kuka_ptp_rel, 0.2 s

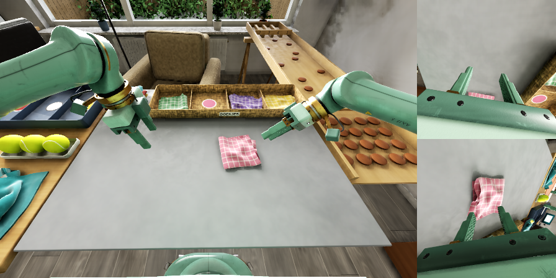R joints 94 63 -83 105 141 -76 29, 506 -199 857, -6 66 -74, -41 66 62, 47. L joints 102 49 -75 119 133 -112 17, 472 171 899, 0 -17 -99, 100 1 0, 57. Torso joints 181. Base. Head 0 52. Camera 216 0 1205, 62 0 -78, 0 -100 0

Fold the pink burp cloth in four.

R: PTP_REL {A1 1.39, A2 0.57, A3 0.28, A4 3.31, A5 -4.79, A6 -0.47, A7 0.25}
L: PTP_REL {A1 0.32, A2 -3.42, A3 -0.91, A4 -0.28, A5 -1.22, A6 0.88, A7 2.60}
